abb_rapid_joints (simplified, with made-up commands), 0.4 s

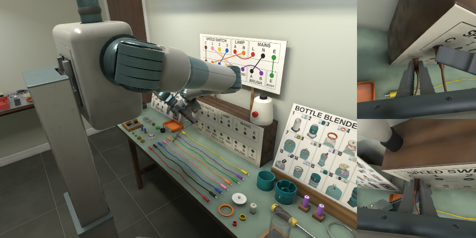R joints 71 -8 -112 74 -149 43 -55, 637 280 987, 50 47 -73, 0 -84 -54, 12. L joints 68 53 -118 90 16 -4 111, 634 290 906, 49 -47 -73, 0 -84 55, 11. Torso joints 946. Camera -159 -741 1592, 49 74 -45, 81 -58 -7
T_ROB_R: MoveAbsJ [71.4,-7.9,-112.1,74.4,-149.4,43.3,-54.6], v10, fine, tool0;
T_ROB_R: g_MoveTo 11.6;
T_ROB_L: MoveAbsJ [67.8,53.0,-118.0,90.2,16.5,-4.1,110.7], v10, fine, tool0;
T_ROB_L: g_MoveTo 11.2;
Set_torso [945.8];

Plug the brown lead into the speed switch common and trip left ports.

T_ROB_R: MoveAbsJ [71.6,-7.8,-112.1,74.5,-149.2,43.3,-54.8], v10, fine, tool0;
T_ROB_R: g_MoveTo 26.6;
T_ROB_L: MoveAbsJ [67.7,53.0,-117.9,90.2,16.5,-4.1,110.7], v10, fine, tool0;
T_ROB_L: g_MoveTo 30.2;
